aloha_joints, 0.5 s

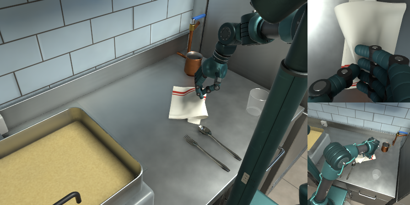R joints -58 27 97 -23 50 -56, 241 534 73, -18 19 -97, -65 72 26, 0, tips 0 -7 142, 35 3 143, 12 6 145, -12 5 144, -35 3 143. Camera -486 67 697, 54 55 -64, 73 -68 4
[-1.016, 0.464, 1.697, -0.396, 0.871, -0.973, 0.00, 0.000, -0.007, 0.142, 0.035, 0.003, 0.143, 0.012, 0.006, 0.145, -0.012, 0.005, 0.144, -0.035, 0.003, 0.143]

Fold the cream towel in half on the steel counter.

[-1.191, 0.531, 1.633, -0.079, 0.952, -1.053, 0.00, 0.000, -0.002, 0.140, 0.035, 0.002, 0.143, 0.012, 0.001, 0.142, -0.012, 0.000, 0.141, -0.035, 0.003, 0.143]
